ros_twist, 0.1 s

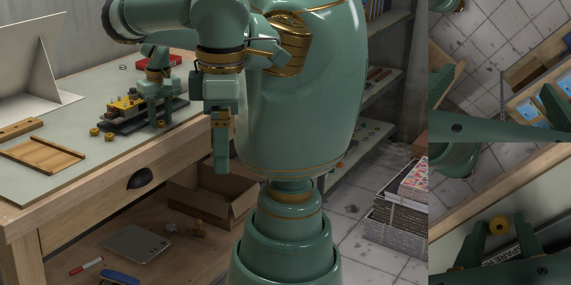R 353 -79 32, 0 0 -100, 82 57 0, 35. L 185 577 276, 0 0 -100, 0 100 0, 110. Base. Camera 181 1317 638, 2 -90 -43, -100 -1 -1

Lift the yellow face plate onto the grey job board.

right_twist: {linear: {x: 0.003, y: 0.001, z: 0.108}, angular: {x: -0.04, y: -0.06, z: 0.24}}
right_gripper: {position: 0.035}
left_twist: {linear: {x: 0.000, y: 0.000, z: 0.000}, angular: {x: 0.00, y: 0.00, z: 0.00}}
left_gripper: {position: 0.110}
cmd_vel: {linear: {x: 0.000, y: 0.000}, angular: {z: 0.00}}
